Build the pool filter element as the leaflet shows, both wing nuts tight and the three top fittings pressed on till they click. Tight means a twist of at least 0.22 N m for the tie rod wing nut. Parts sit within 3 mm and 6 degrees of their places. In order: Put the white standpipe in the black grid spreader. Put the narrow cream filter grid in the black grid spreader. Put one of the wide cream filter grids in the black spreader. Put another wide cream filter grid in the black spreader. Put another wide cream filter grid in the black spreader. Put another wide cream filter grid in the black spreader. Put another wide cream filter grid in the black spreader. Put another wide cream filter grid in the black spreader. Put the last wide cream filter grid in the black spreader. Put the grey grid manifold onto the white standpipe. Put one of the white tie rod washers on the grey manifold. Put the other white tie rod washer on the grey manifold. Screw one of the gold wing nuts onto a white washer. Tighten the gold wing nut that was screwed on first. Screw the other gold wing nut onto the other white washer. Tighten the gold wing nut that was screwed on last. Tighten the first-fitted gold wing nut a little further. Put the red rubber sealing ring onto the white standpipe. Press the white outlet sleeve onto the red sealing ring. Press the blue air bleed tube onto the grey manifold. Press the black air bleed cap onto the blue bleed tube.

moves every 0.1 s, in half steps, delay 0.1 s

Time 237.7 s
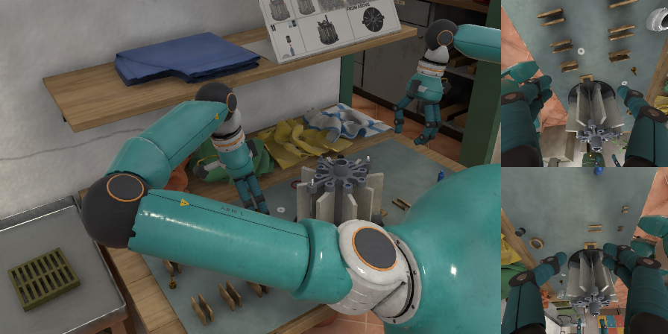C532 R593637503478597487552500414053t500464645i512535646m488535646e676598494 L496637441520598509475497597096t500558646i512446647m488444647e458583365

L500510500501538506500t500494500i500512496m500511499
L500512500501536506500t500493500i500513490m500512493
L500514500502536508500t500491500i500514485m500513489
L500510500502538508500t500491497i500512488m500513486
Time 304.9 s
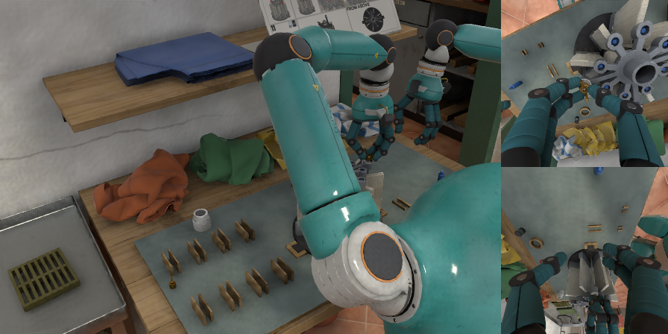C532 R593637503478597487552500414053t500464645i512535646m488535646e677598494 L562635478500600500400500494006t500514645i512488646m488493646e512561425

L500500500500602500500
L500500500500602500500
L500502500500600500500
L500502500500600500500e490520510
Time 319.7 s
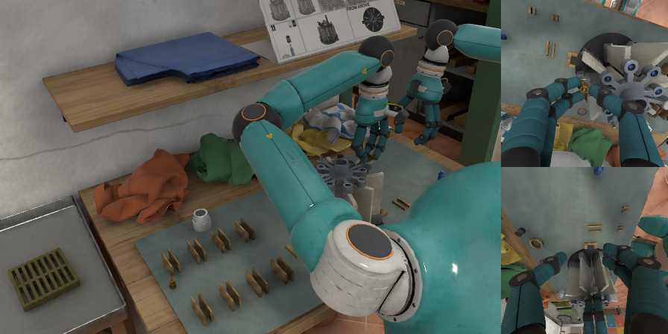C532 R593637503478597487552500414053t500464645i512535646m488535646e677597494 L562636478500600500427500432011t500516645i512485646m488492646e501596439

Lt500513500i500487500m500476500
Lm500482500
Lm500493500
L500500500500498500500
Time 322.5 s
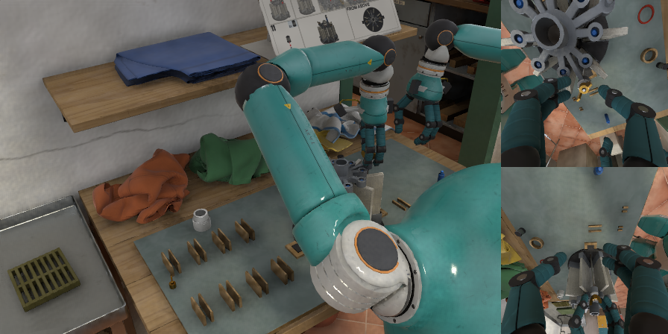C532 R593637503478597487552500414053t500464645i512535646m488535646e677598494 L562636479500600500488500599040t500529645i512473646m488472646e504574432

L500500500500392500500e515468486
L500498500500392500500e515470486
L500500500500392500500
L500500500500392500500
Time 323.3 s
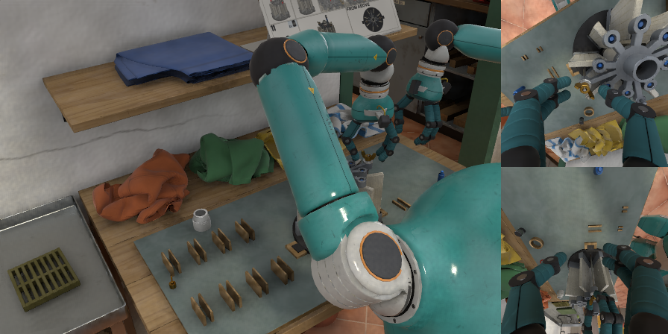C532 R593637503478597486552500414053t500464645i512535646m488535646e677598494 L562636478500600500403500477040t500529645i512473646m488472646e512561426

L500500500502436500500
L500500500502456500500
L500500498500478500500
hold
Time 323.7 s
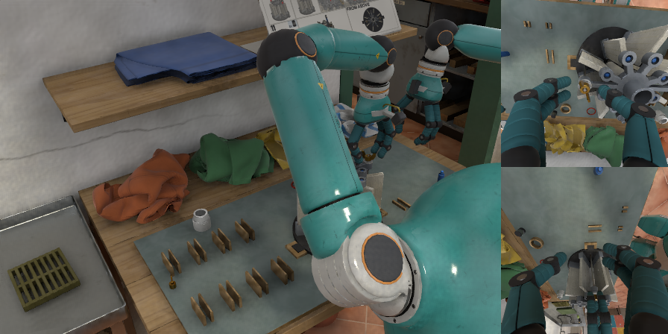C532 R593637503478597487552500414053t500464645i512535646m488535646e677598494 L562636478500600500416500445040t500529645i512473646m488472646e514559424

L500500500
hold
L500500500500500500500t500496500i500504500m500503500
Lm500504500
Lt500496500i500504500
Lt500496500i500504500m500504500
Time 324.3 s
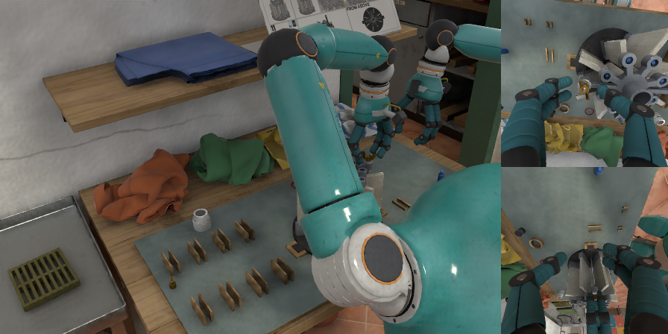C532 R593637503478597487552500414053t500464645i512535646m488535646e677598494 L562636478500600500417500444035t500527645i512475646m488474646e514558424

Lt500496500i500504500m500504500
Lt500496500i500504500
Lt500496500i500504500m500504500
Lt500496500i500504500
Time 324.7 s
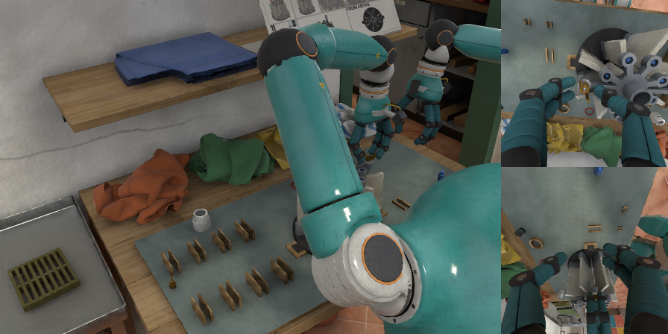C532 R593637503478597487552500414053t500464645i512535646m488535646e677598494 L562636478500600500417500444025t500522645i512480646m488478646e514558424

Lt500496500i500504500m500503500
Lt500496500i500504500m500503500
Lt500496501i500504501m500503501
Lt500496501i500504501m500503501
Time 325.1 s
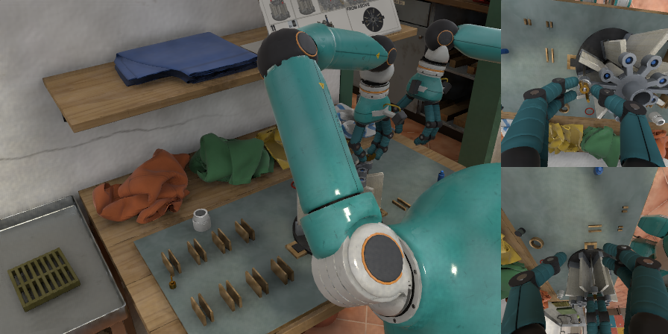C532 R593637503478597487552500414053t500464645i512535646m488535646e677598494 L562636478500600500417500444016t500517645i512484646m488482646e514558424

Lt500495500i500505500m500504500
Lt500499500i500501500m500505500
Lm500505500
Lm500505500
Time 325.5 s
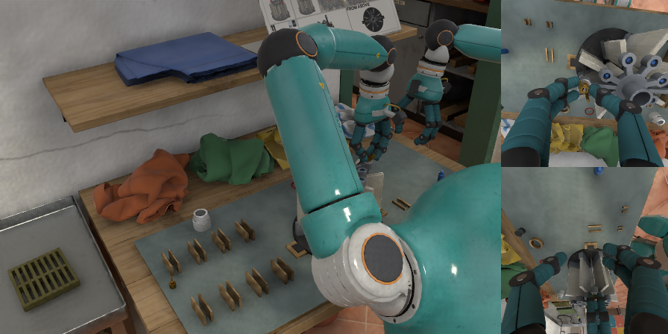C532 R593637503478597487552500414053t500464645i512535646m488535646e677598494 L562635478500600500417500444012t500515646i512486648m488486647e514558424

Li500501499m500505500
Lm500505500
Lm500505500
Lt500496499i500503499m500501499
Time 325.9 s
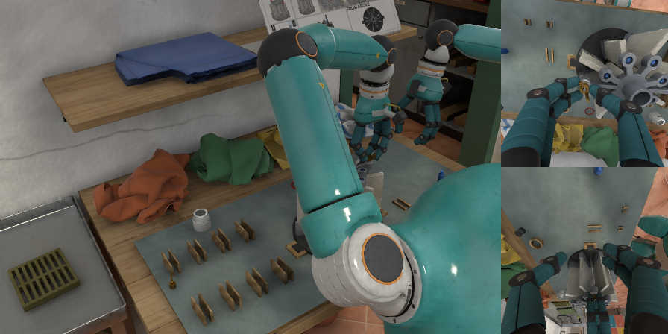C532 R593637503478597487552500414053t500464645i512535646m488535646e677598494 L562635478500600500417500444010t500515646i512485647m488491647e514558424

Lt500492497i500506498m500503498
L500500500500502500500t500489495i500509497m500506497
L500500500500514500500t500488495i500510497m500507497
L500500500500530500500i500510496m500507497
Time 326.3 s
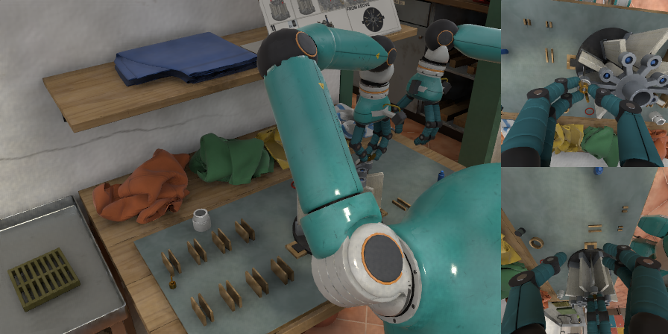C532 R593637503478597487552500414053t500464645i512535646m488535646e677598494 L562636478500600500416500446006t500513645i512486647m488493646e514558424

L500498500500552500500
L502498500500570500500
L502498500500586500500t500489495
L502498500500596500500e484520512
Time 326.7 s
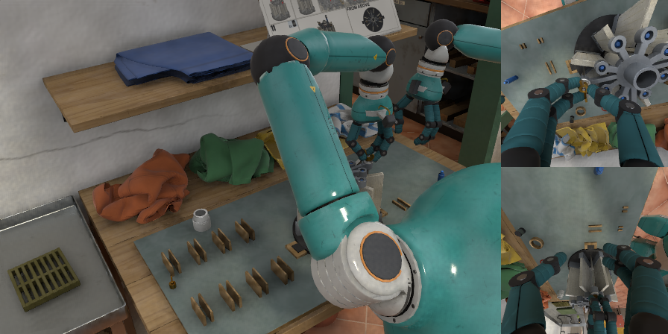C532 R593637503478597487552500414053t500464645i512535646m488535646e677598494 L562636479500600500400500495004t500512645i512488646m488495645e511563426

L502498500498600500500i500509497
L502498500498602500500
L500500500500602500500
L500500498500600500500
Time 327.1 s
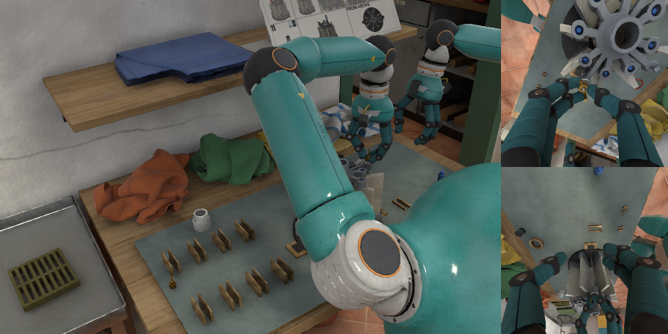C532 R593637503478597487552500414053t500464645i512535646m488535646e677598494 L562636479500600500423500564004t500512645i512488647m488495645e507568429

L500500498500600500500
L500500498500602500500
L498500498500602500500e492520508
L498500500500602500500
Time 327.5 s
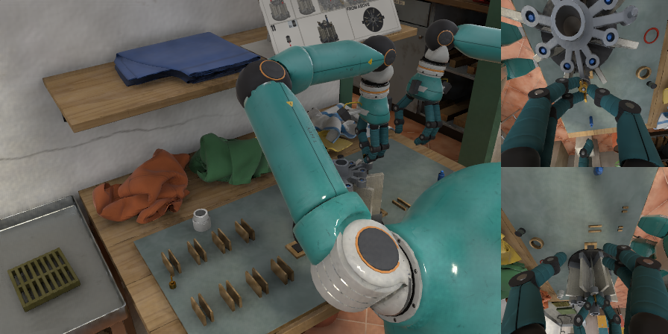C532 R593637503478597486552500414053t500464645i512535646m488535646e677598494 L563636479500600500488500599003t500512645i512488647m488495645e504574431

L498500500500600502500
L498500500500600502500
L498500500500602500500
L498500500500602500500
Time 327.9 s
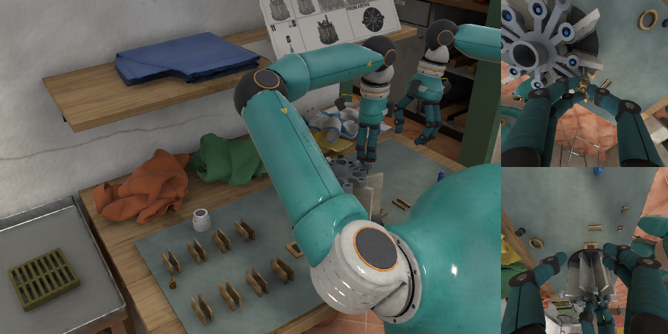C532 R593637503478597487552500414053t500464645i512535646m488535646e677598494 L563636478500600500552500586003t500512645i512488647m488495645e503577433

L498500500500600500500i500510496
L496500501500600500500e497516507
L497500503500600500500e497514505
L498500502500602500500e497516507
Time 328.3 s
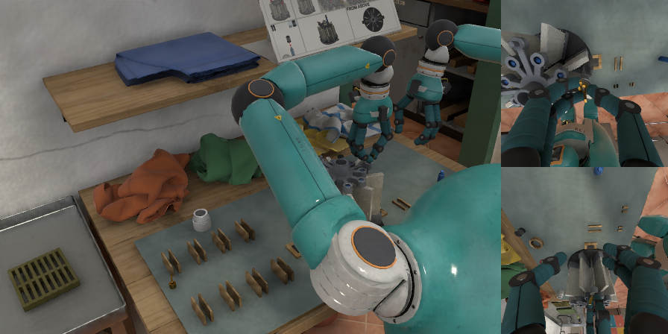C532 R593637503478597487552500414053t500464645i512535646m488535646e676598494 L563636478500600500596500527003t500512645i512488646m488495645e502582435

L498500502500602500500
L499500504500600500500
L499500504500602500500
L499500504500602500500
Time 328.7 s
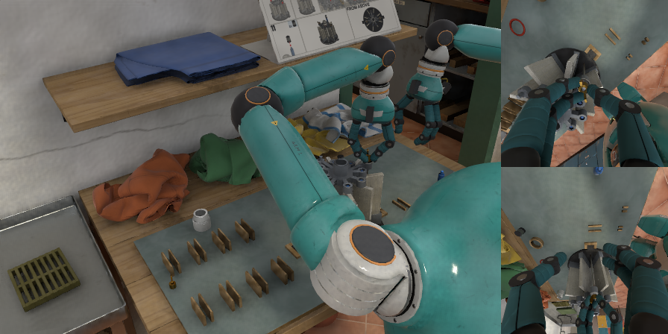C532 R593637502478597487552500414053t500464645i512535646m488535646e677597494 L562636478500600499584500445003t500512645i512488646m488495645e501588437

L501500504500602500500
L501500504502600500500
L501500504500600498500
L503500503500602500500e503508503
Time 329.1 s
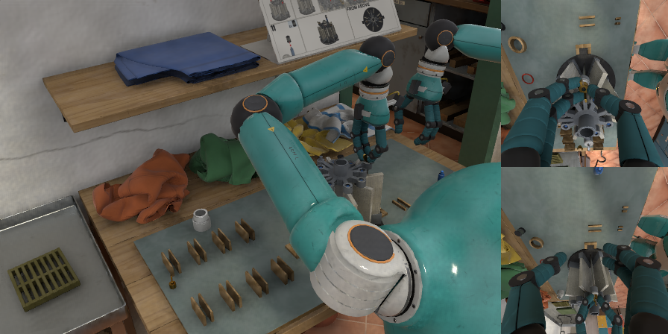C532 R593637502478597487552500414053t500464645i512535646m488535646e677597494 L562636478500600500533500406003t500512645i512488646m488495645e501591438

L503500503500602500500
L503500503500600500500
L505500503500590500500
L504500501500578498500
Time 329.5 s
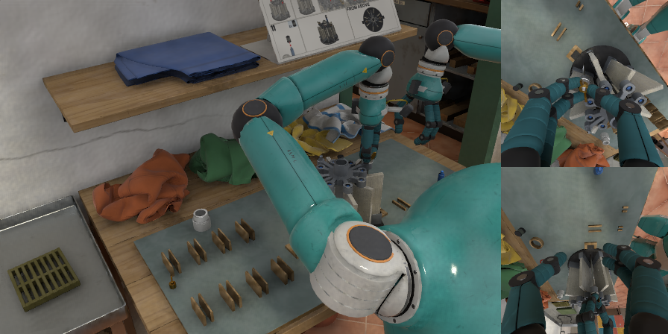C532 R593637503478597487552500414053t500464645i512535646m488535646e677598494 L562636478499600500460500408003t500512645i512488646m488495645e501593439

L504500501500560498500
L504500501500544500500
L504500499500522500500
L504500499500508500500m500504499
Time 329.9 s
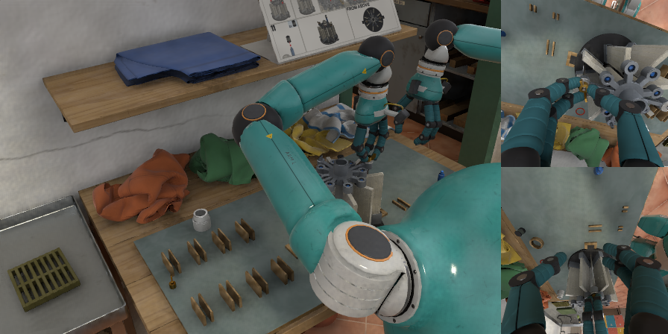C532 R593637503478597487552500414053t500464645i512535646m488535646e677598494 L562636478500600500427500431003t500512645i512488646m488495645e501596439

hold
hold
hold
Lt500491497i500507497m500503499
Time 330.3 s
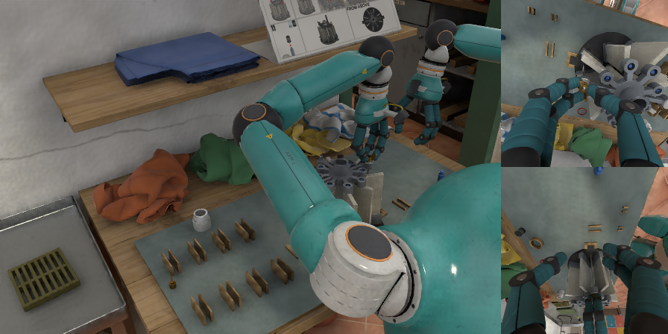C532 R593637503478597487552500414053t500464645i512535646m488535646e677598494 L562636478499600500426500433003t500512645i512488646m488495646e501596439

Lt500497499i500502499m500501500
Lt500501500i500499500m500499500
Lt500502500i500498500m500498500
Lt500503500i500497500m500496500
Lt500504500i500496500m500495500
Lt500513499i500488500m500481500
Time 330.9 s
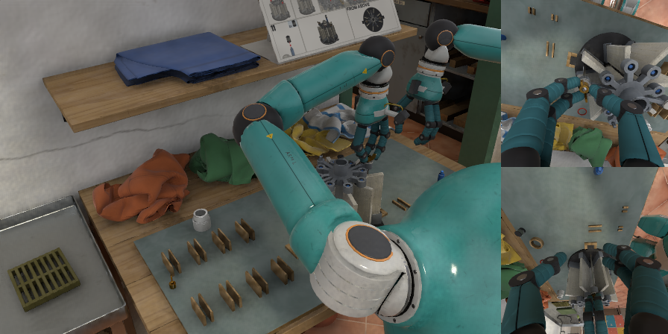C532 R593637503478597487552500414053t500464645i512535646m488535646e677598494 L562636478500600500426500433009t500516646i512486646m488492646e501596439

Lt500514500i500487500m500476500
Lt500510500m500483500
Lm500493500
L500500500500496500500
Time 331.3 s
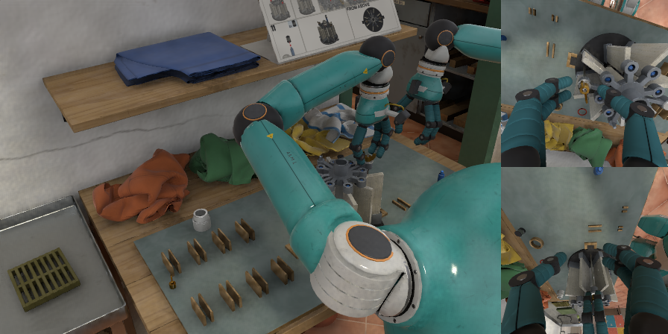C532 R593637503478597487552500414053t500464645i512535646m488535646e677598494 L562636478500600500426500432040t500529645i512473646m488471646e501596439

L500500500500484500500m500501501
L500500500500468500500
L500500500500446500500
L500500500500426500500
